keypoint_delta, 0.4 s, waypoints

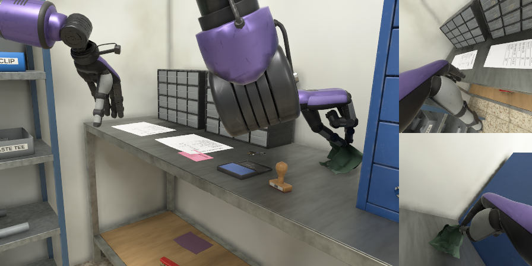R 465 226 947, 56 83 0, 83 -56 1, 0, tips 27 71 216, 29 95 218, 12 78 110, -18 75 98, -39 73 89. L -347 199 1160, 0 100 0, -11 0 -99, 168, tips 26 19 216, 37 -182 218, 7 -183 219, -22 -184 213, -49 -181 180. Camera 1207, 0 22 98, 100 -1 0

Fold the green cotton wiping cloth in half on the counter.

R502500499497503502504498502t501517494i503485495m500500500r500501499l501499500 L500500500
